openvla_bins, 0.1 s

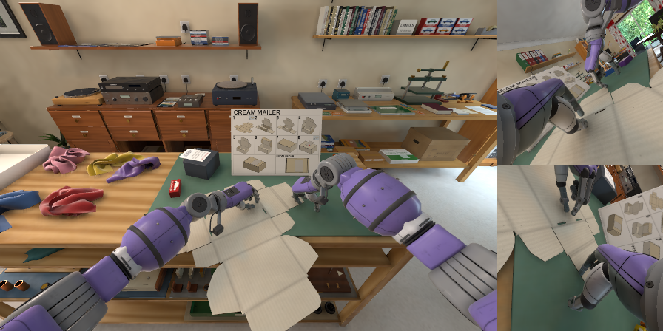R 202 136 654, 32 74 60, -70 -24 68, 34, tips 15 11 124, 16 75 125, 6 44 74, -10 40 66. L 19 132 657, 45 46 77, -65 76 -7, 1, tips 15 -35 124, 16 -58 125, 6 -44 75, -10 -40 66. Base. Head 0 36. Camera 1364, 0 -81 -59

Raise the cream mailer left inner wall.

128 128 128 128 128 128 135 128 128 128 127 129 128 128 128 128 128 128 128 128 128 128 128 128 128 17 128 128 128 128 128 128 128 128 128 128 128 128 128 128 128 128 128
